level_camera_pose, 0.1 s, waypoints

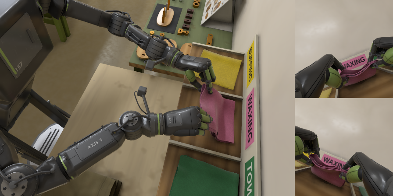R 196 564 323, 82 55 18, 58 -80 -16, 0, tips 15 36 126, 16 53 126, 6 45 63, -10 43 56, -22 42 51. L 219 561 429, 55 62 -56, -65 74 18, 0, tips 14 -32 124, 19 -48 125, 7 -45 63, -10 -43 56, -22 -42 51. Base. Camera 896, 3 82 57, 100 -4 0
R549641331582555518558420484000t500500500i500500500m500500500r500500500l500500500 L555640357555562444435574518000t500500500i500500500m500500500r500500500l500500500 B500500500

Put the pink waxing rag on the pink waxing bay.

R545645332582555518557420485000t501515495i502486495m500500501l501499501 L551645358556561444436575518000t501489497i500511495r500501500 B501499500
